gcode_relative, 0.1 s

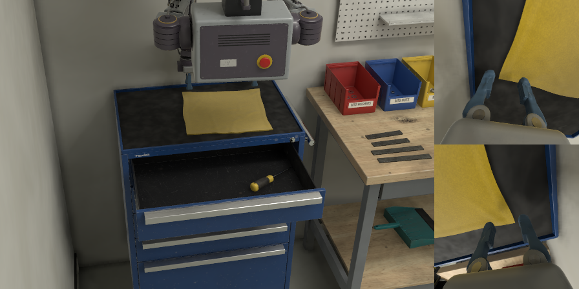R 458 -133 194, 0 0 -100, 100 -2 0, 40. L 456 135 192, -1 0 -100, -100 -2 1, 40. Base. Camera -1770 273 1363, 83 -10 -55, -11 -99 1

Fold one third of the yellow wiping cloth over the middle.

G4 P0
